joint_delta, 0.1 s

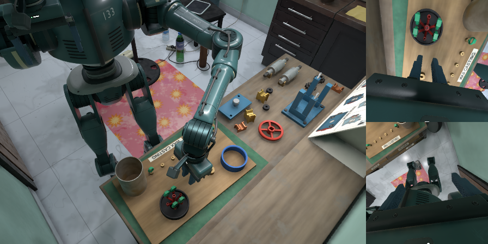R joints 136 37 -82 119 -40 101 -91, 246 -109 420, 0 0 -100, 0 -100 0, 110. L joints 88 25 -97 73 94 -77 -31, 561 116 111, 3 -10 -99, -98 -20 -1, 22. Torso joints 435. Base. Camera 842 -41 808, -54 26 -80, 43 90 1

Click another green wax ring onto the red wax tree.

R502499501497501502500500 L504606485646485516540500 T499 B500500500
